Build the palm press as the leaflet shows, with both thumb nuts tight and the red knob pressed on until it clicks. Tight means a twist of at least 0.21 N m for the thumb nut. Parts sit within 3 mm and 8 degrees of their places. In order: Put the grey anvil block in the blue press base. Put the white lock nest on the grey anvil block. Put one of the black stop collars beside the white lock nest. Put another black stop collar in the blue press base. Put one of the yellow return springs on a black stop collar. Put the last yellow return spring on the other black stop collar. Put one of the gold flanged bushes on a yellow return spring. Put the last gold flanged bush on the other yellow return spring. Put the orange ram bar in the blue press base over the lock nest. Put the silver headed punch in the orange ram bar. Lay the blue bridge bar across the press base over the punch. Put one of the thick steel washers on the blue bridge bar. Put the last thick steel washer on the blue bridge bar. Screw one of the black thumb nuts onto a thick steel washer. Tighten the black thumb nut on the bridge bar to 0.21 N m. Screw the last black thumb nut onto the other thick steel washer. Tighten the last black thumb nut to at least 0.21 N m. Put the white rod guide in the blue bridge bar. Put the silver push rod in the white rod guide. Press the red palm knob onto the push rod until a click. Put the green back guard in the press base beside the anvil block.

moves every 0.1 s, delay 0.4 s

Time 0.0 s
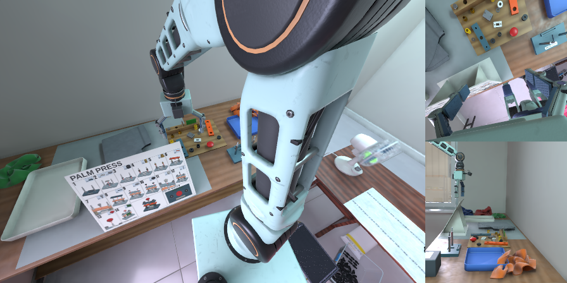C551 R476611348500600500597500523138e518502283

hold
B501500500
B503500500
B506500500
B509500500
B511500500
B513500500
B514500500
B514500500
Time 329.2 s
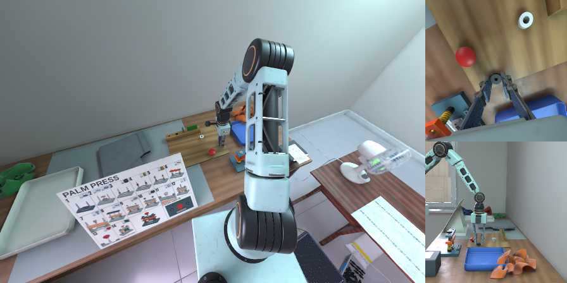C551 R515677392501600500474500596026e534537339

R500465500
R500459499500499500500
R501454497500498500500
R504455494499498500500
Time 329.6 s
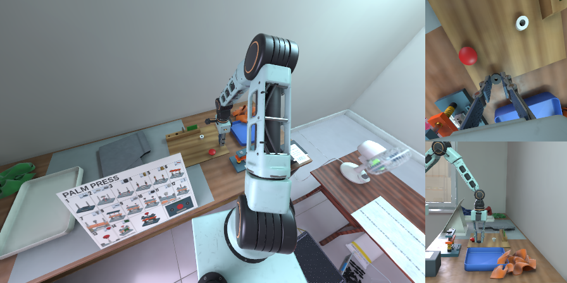C551 R515673392501600500474500596026e535535337

R510458488499498500500
R516463480499497500500
R521473472499497500500
R524482467499497500500
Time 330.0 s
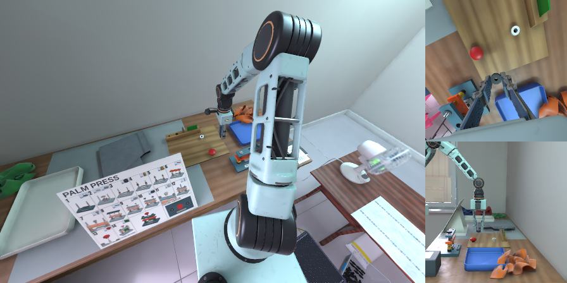C551 R516653391501600501472499596026e536525328

R525488465499497500500
R525489465499497500500
R524491465499497500500
R523495467499497500500
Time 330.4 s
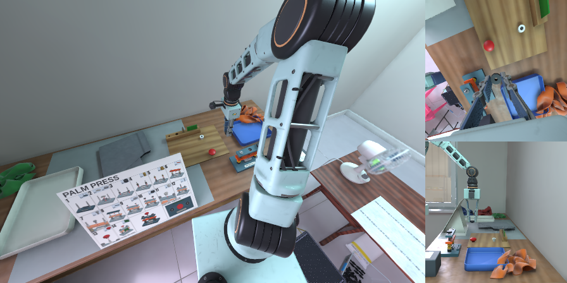C551 R523639382501600501468500595026e540515314

R520503472499497500500
R515510479499497500500
R509516488
R504518495500498500500
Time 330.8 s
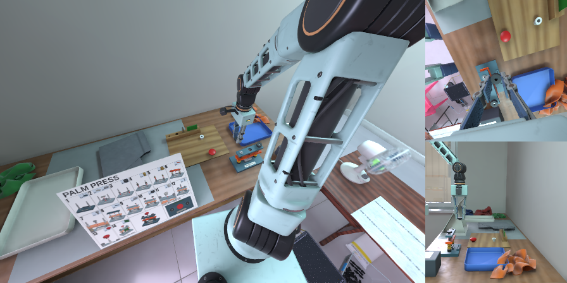C551 R534635367500600501464499593026e542507300

R501516498
R500512500
R499508500
R500504500
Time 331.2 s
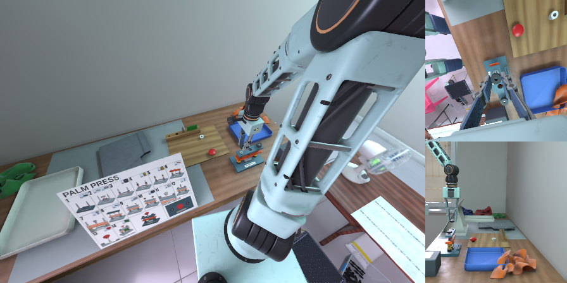C551 R540640359500600500460500592026e543505295

hold
hold
hold
R499501500
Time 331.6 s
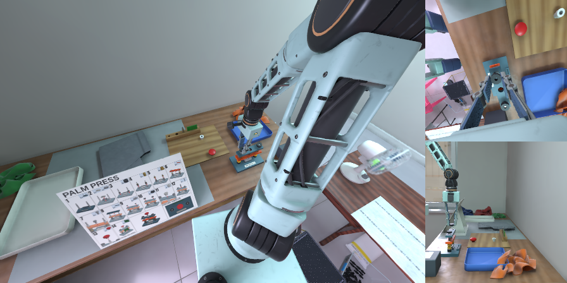C551 R540645359500600500459500591026e544507299

hold
R500502500
hold
R500501500
R500501500
R500502500
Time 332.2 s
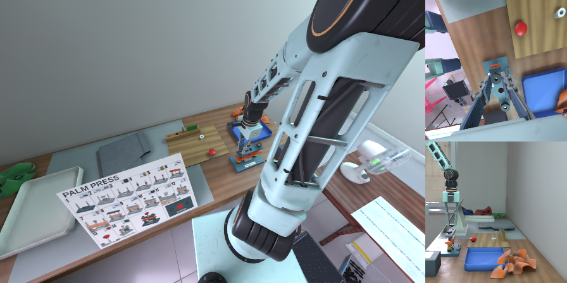C551 R539645358500600500459500591026e544507299

R500502500
R499501500
R499501500
hold
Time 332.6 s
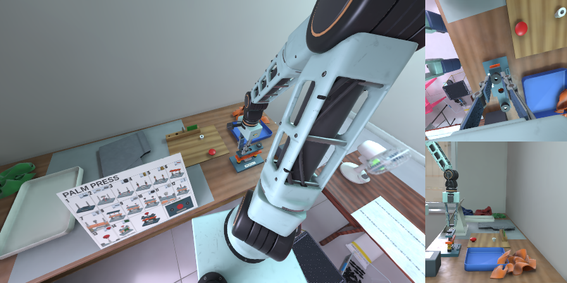C551 R540646359500600500459500591026e545507300

R501501500
R501501500
R500501500
R500501500
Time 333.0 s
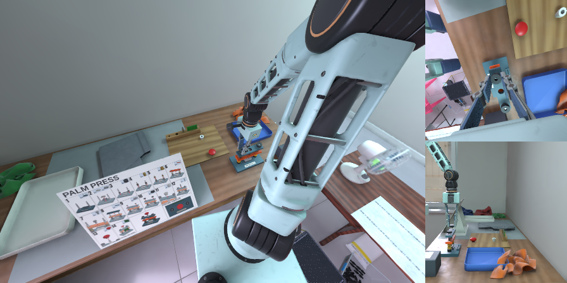C551 R539646359500600500459500591026e545508300

R500501500
R500501500
R499502500
hold
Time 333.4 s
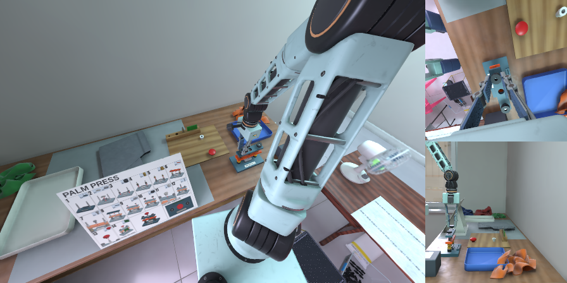C551 R539647359500600500459500591026e545508301

R500502500
R500500500
hold
hold
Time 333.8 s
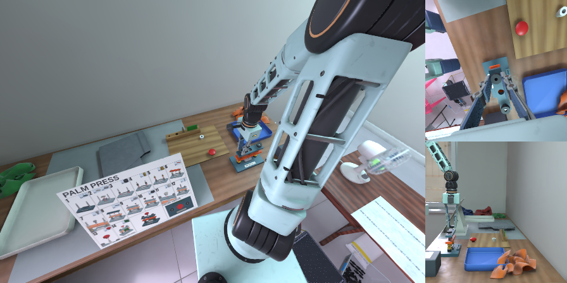C551 R539647359500600500459500591026e545508301

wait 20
R500500500500502500500
R500500500500509500500
R500500500500514500500
R500500500500515500500
R500500500500515500500
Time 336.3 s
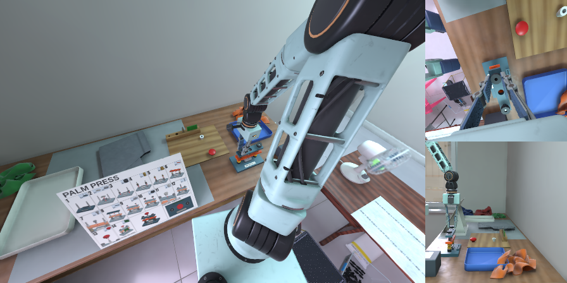C551 R539648359500600500460500591026e545508301

R500500500500516500500
R500500500500515500500
R500500500500515500500
R500500500500516500500
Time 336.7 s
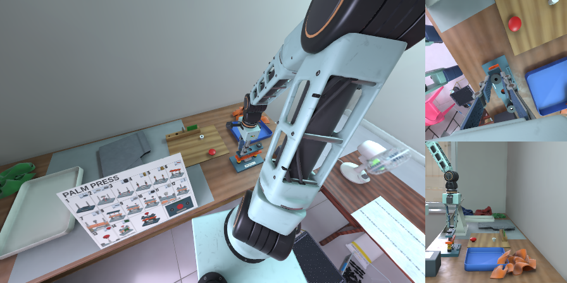C551 R540648359500600500478500598026e544508301

R500500500500516500500
R500500500500515500500
R500500500500515500500
R500500500500515500500
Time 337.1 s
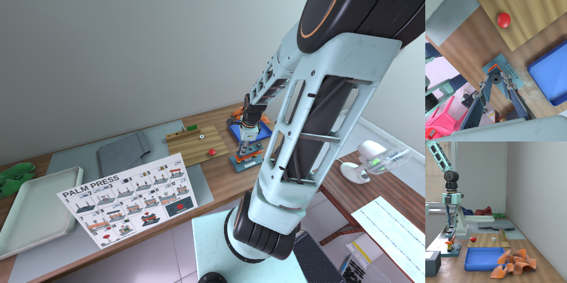C551 R540648359500600500498500600026e542508302

R500500500500515500500
R500500500500515500500
R500500500500515500500
R500500500500515500500
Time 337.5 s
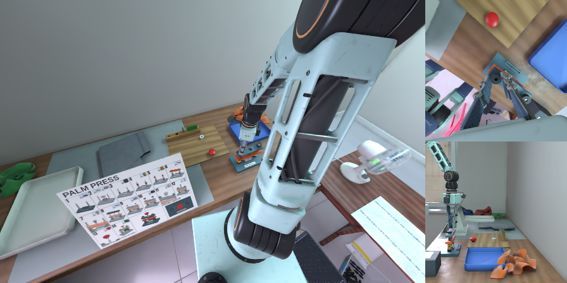C551 R541648359500600500525500597026e541508302

R500500500500515500500
R500500500500513500500
hold
hold
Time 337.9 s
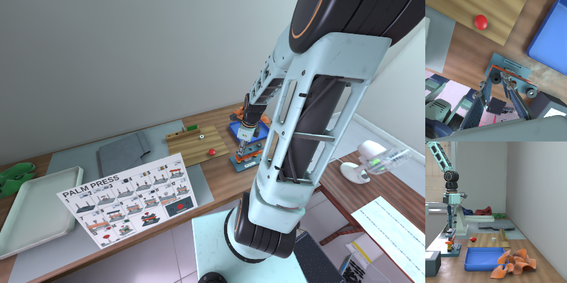C551 R541648358500600500546500589026e539508302

R500500500500502500500
R500500500500515500500
R500500500500529500500
R500500500500536500500
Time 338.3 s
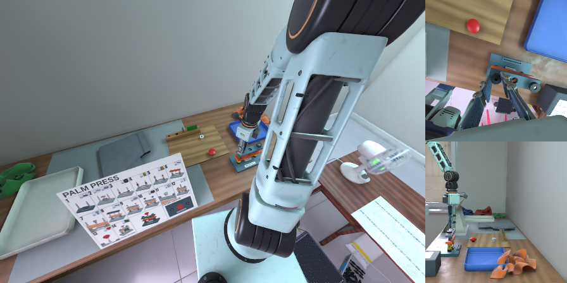C551 R542648358500600500558500581026e538508302

R500500500500538500500
R500500500500538500500
R500500500500538500500
R500500500500538500500
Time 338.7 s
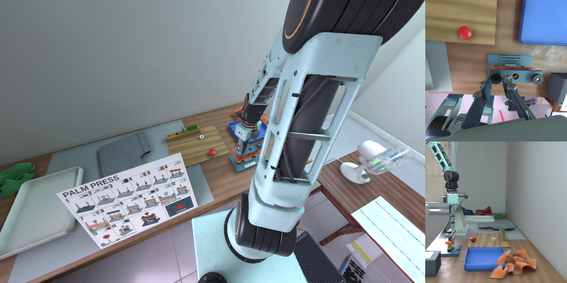C551 R542648357500600500580500560026e537508302

R500500500500539500500
R500500500500538500500
R500500500500538500500
R500500500500537500500
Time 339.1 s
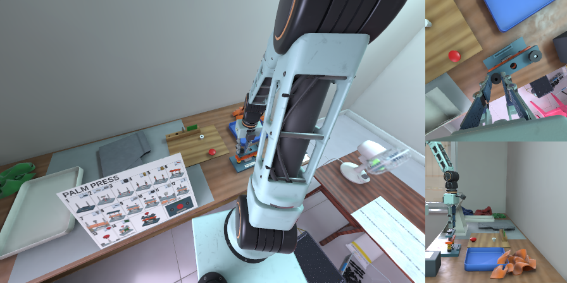C551 R543648356500600500599500514026e534508302

R500500500500538500500
R500500500500538500500
R500500500500538500500
R500500500500538500500
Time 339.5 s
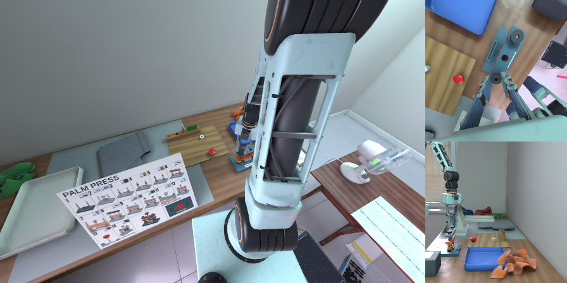C551 R542648355500600500587500451026e530508303

R500500500500539500500
R500500500500538500500
R500500500500538500500
R500500500500539500500
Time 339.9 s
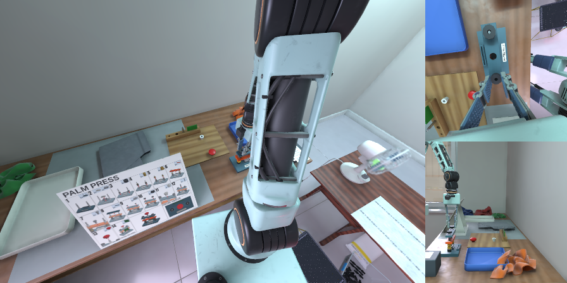C551 R541648354500600500552500415026e527508303

R500500500500538500500
R500500500500538500500
R499500500500538500500
R499500500500538500500
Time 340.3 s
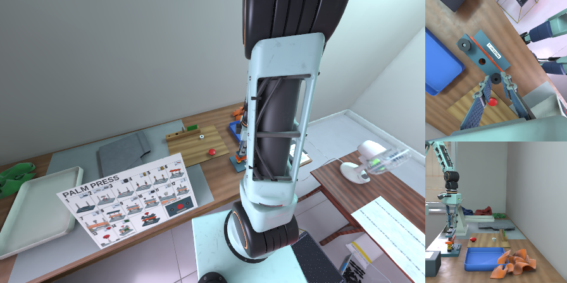C551 R539648354500600500489500401026e523508304

R500500500500539500500
R500500500500538500500
R500500500500538500500
R500500500500538500500
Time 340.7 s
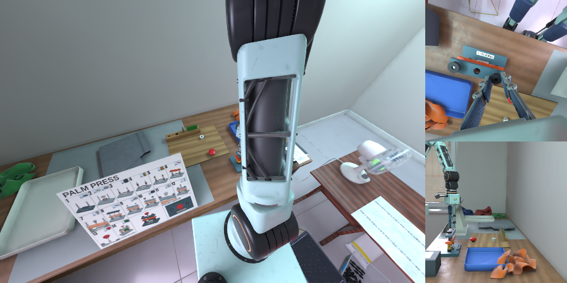C551 R538648354500600500436500423026e519509304

R499500500500538500500
R499500500500538500500
R500500500500537500500
R500500500500523500500
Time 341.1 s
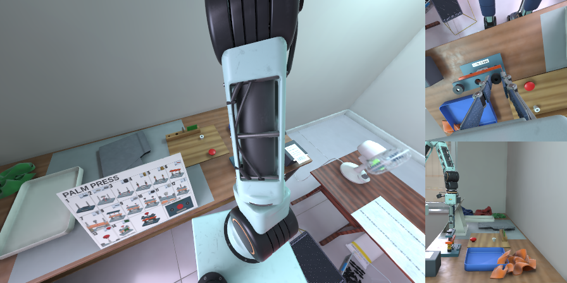C551 R538648356500600500404500471026e514510305

R500500500500509500500
hold
hold
R500500500500500500515
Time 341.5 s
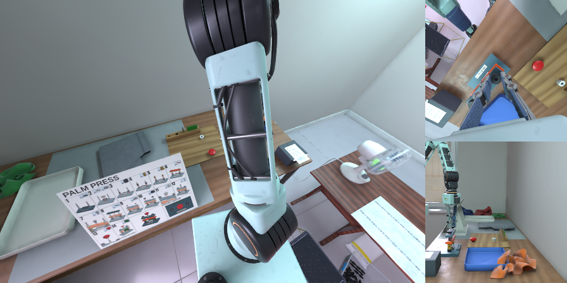C551 R538648357500600500403500524026e509512306

hold
hold
hold
hold
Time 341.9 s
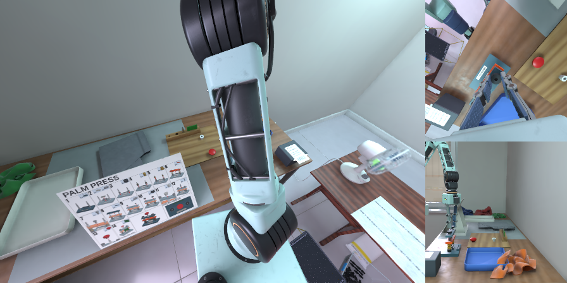C551 R538648357500600500404500528026e508513306

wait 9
R500500500500494500500
R500500500500482500500
R500500500500473500500
R500500500500469500500
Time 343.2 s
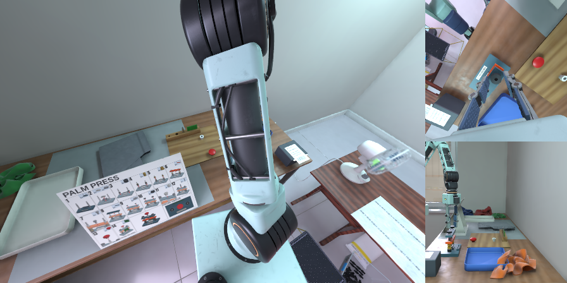C551 R538648357500600500404500528041e508513306

R500500500500469500500
R500500500500469500500
R501500500500470500500
R501500500500470500500
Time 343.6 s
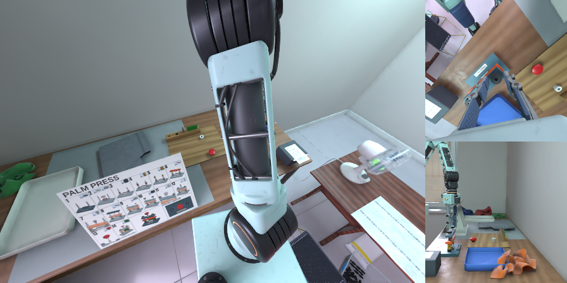C551 R537648357500600500400500504041e510512306

R500500501500470500500
R499499500500470500500
R500499500500470500500
R500500500500470500500
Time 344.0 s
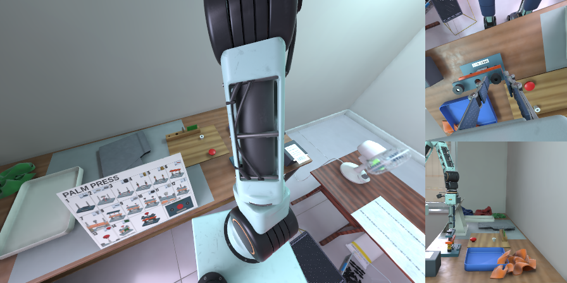C551 R538648356500600500407500464041e514510305

R500501500500470500500
R500500499500469500500
R500500499500469500500
R500500500500469500500
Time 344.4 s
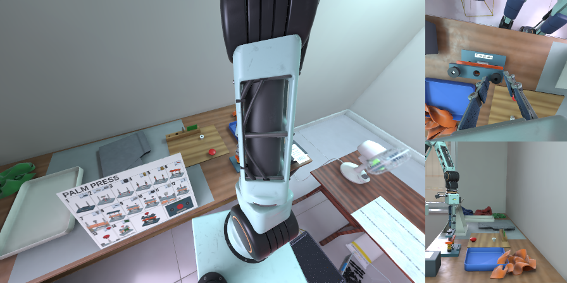C551 R538648355500600500437500422041e518509304

R500500500500469500500
R500500500500470500500
R500500500500470500500
R500500501499470500500
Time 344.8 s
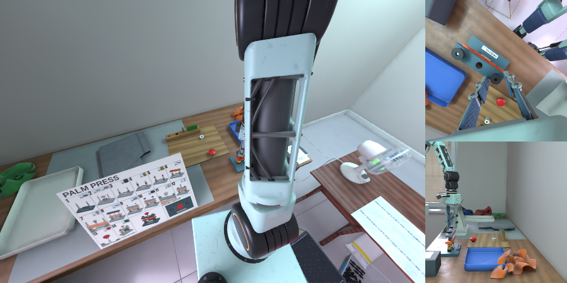C551 R539648354500600500478500402041e522509304

R500500501499469500500
R500500500500470500500
R500500500500470500500
R500500500500470500500
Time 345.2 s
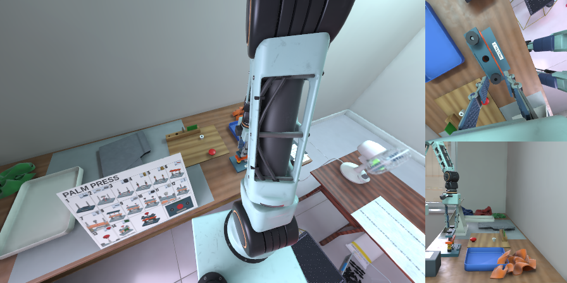C551 R540648354500600500525500403041e525508303

R500500500500470500500
R500500499500469500500
R500500500500470501500
R500500500500475500500
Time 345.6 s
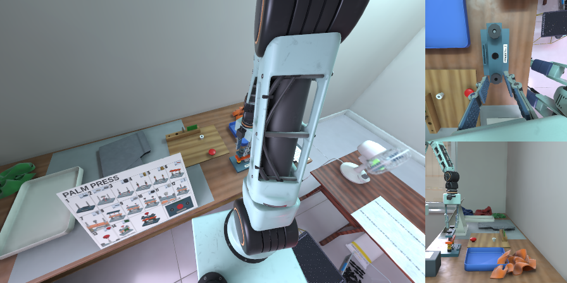C551 R541648354500600500566500425041e527508303

R500500500500488500500
R499500499500497500500
R500500500
hold
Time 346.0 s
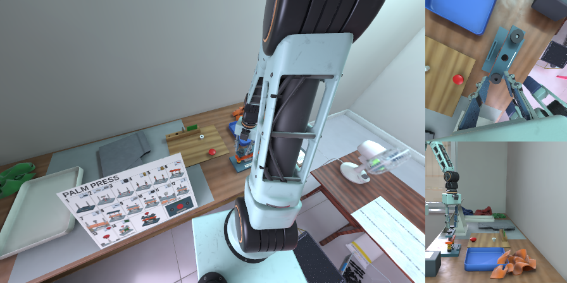C551 R542648355500600500592500462041e531508303

hold
hold
hold
R500500500500500500460
hold
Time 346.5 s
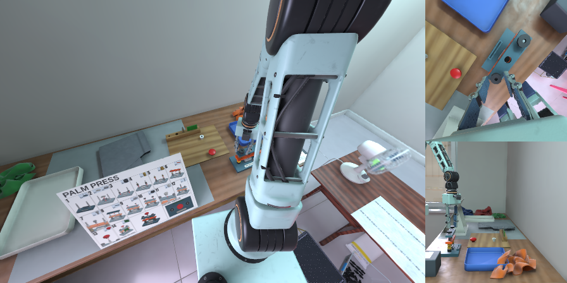C551 R542648355500600500596500473041e531508303

hold
hold
hold
hold
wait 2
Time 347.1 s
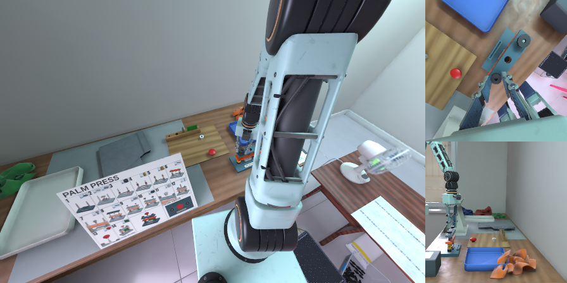C551 R542648355500600500596500472026e531508303

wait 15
R500500500500508500500
R500500500500523500500
R500500500500534500500
R500500500500539500500
R500500500500540500500
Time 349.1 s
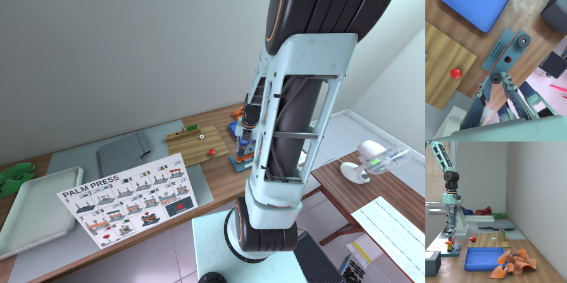C551 R542648355500600500596500471026e531508303

R500500500500540500500
R500500500500539500500
R500500500500540500500
R500500500500540500500
